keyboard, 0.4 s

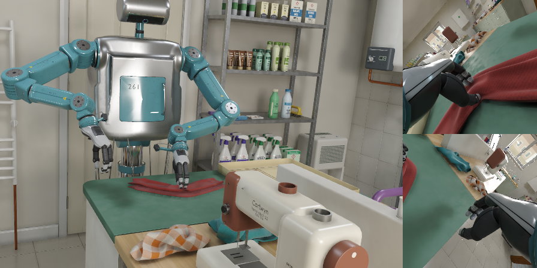R -302 435 1362, 0 100 0, 68 0 -73, 36, tips 15 22 124, 21 72 126, 4 72 126. L -39 533 1519, 9 95 -29, -27 30 91, 35, tips 15 -22 124, 21 -72 125, 4 -72 125. Base. Camera 1417, 2 21 98, 100 -7 0

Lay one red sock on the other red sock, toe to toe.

R> x1 L> a11 r33 s1 i2 e3 j1 z28 thumb 0 15 0 index 0 -13 0 middle 0 -15 0
